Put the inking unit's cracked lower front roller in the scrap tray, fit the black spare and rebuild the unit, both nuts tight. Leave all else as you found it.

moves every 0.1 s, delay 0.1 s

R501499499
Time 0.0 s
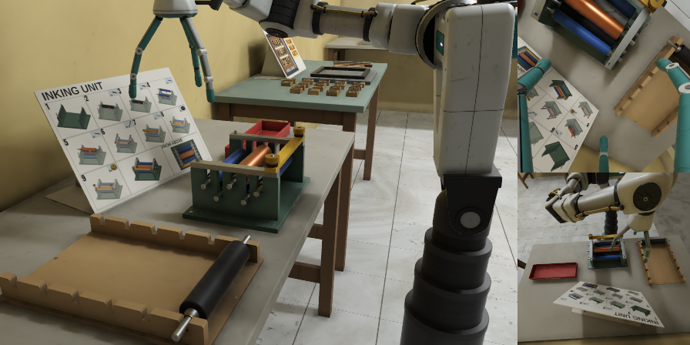C521 R462546479501600499474499403175t500404700i583548700m417548700e518510538

R504499498t500506500i495497500m505497500
R509500496t500512500i490494500m510494500e503498505
R517501493t500512500i490494500m510494500e506496509
R526503491t500511500i491495500m509495500e509493513
R534505489t500506501i492496502m508496502e511490517
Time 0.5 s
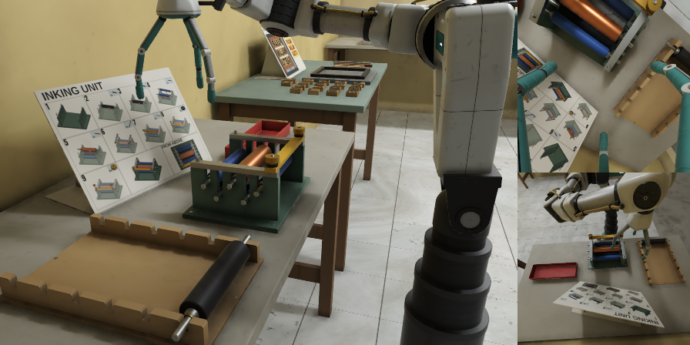C521 R467547477500600499474499403152t500418700i571541700m429541700e519509540

R540506487t500522502i472484503m528484503e513486518
R542506486t500501499i499499499m501499499e514482517
R542505485t500513500i485491500m515491500e515477515
R538505486t500489498i514508497m486508497e513477511
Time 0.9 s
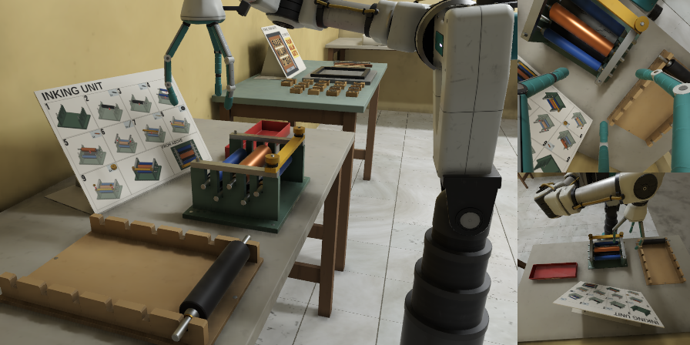C521 R479549474500600500474500403124t500429700i558533702m442533702e524502546

R532504489e512479509
R524502492e510483507
R517500494e508486505
R510499495
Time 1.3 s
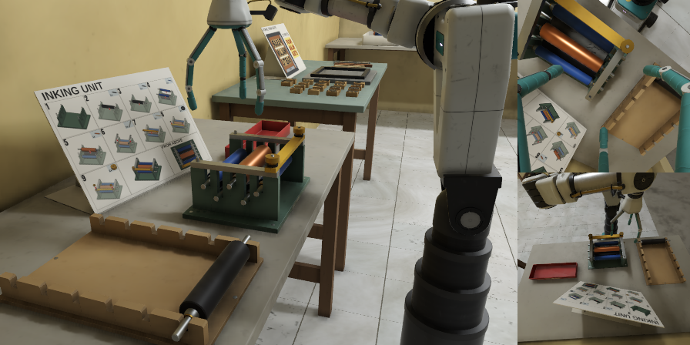C521 R490551470500600500474500403143t500422699i567539700m433539700e528495548

R504499497
hold
hold
hold
hold
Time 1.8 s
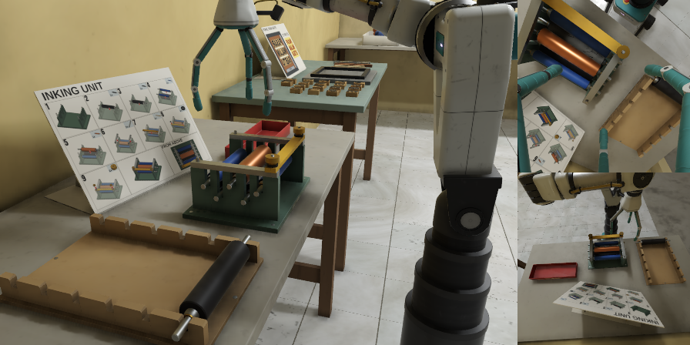C521 R491551469501600499474499403143t500422699i567539699m433539699e528494548

hold
R502498498
R502498497
hold
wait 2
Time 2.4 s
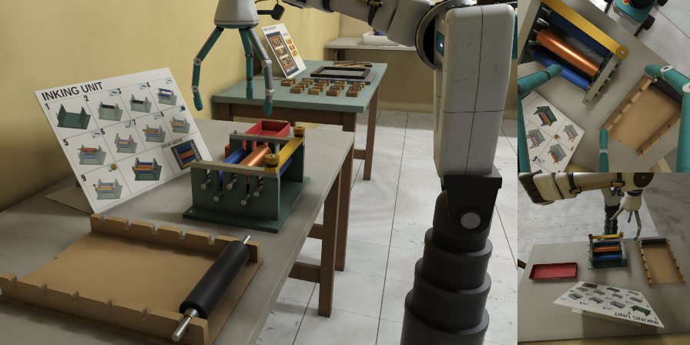C521 R492551469501600499474499403143t500422699i567539699m433539699e528494548

Rt500501500i499500500m501500500
R503502497501498500500t500507500i494497500m506497500e503498502
R507505496501495500500t500512500i490494500m510494500e502496502
R512508494500491500500t500513500i490494500m511494500e505494503
R516510493500489500500t500513500i489494500m511494500e504497504
R520514492500486500500t500513500i489494500m511494500
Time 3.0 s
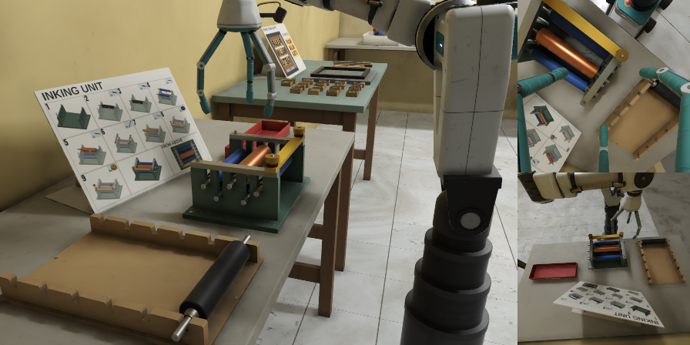C521 R494553468501600500481500402118t500435699i557533699m443533699e529492548

R523517491500484500500t500513500i489494500m511494500
R524519491500483500500t500512500i490494500m510494500
R524518491500483500500t500501500i497498500m503498500
R521516492500485500500t500512499i485491499m514491499
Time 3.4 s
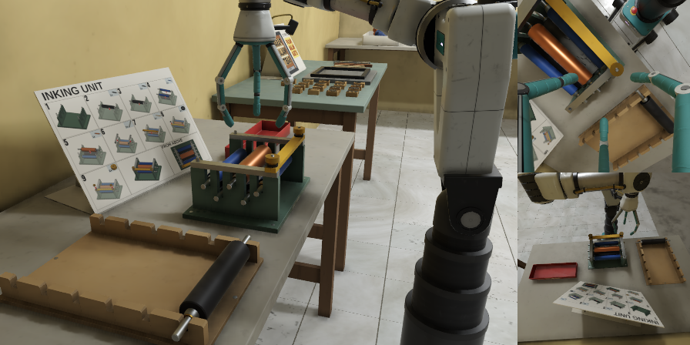C521 R502559465500600500501500400087t500451699i544525699m457525699e528494549

R517513494500488500500t500503500i498499500m502499500
R512509496500491500500t500504500i497498500m503498500
R509506497500494500500
hold
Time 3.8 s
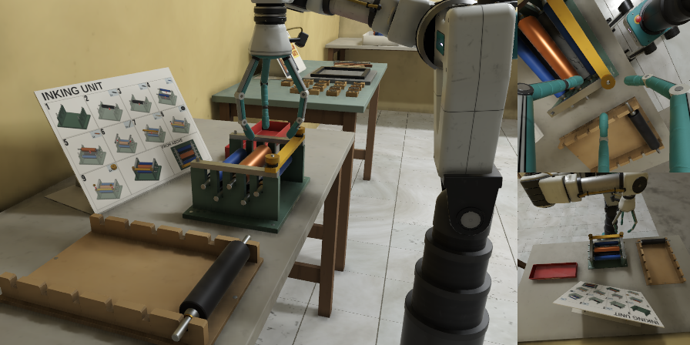C521 R508564463500600500516500401076t500456699i539522699m461522699e528497549

hold
R501499498
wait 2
R501502498500501500500t500505500i495497500m505497500
R501506497500502500500t500511500i490494500m510494500
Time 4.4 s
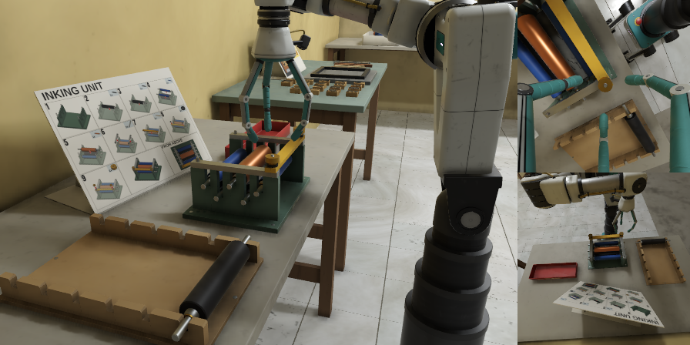C521 R509565463500600500517500401074t500457699i538522699m462522699e528497549

R501511497500504500500t500504500i495497500m505497500
R501515498500506500500t500518497i478487495m522487495
R501518499500507500500t500503500i498499500m502499500
R501519499500508500500t500511498i487493497m513493497
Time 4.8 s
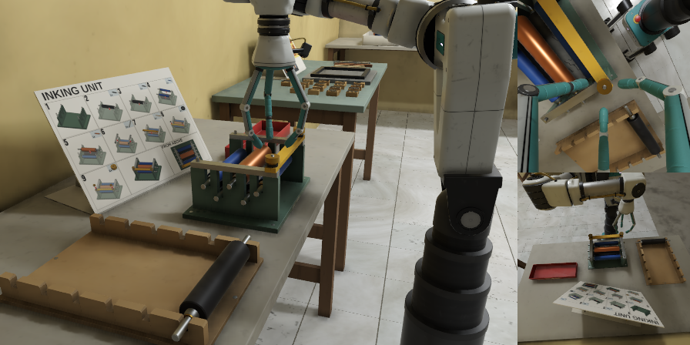C521 R509571463501600500509500400041t500471698i523513698m477513698e527499549

R501517499500508500500t500495502i508505503m492505503
R501515499500507500500
R501511499500505500500
R501507498500503500500
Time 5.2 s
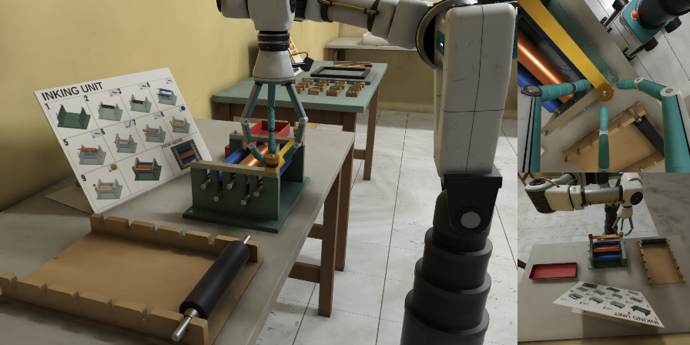C521 R509576463501600500502500400051t500468700i528516700m472516700e527502549

R501503498
hold
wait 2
Rt500505500i495497500m505497500
hold
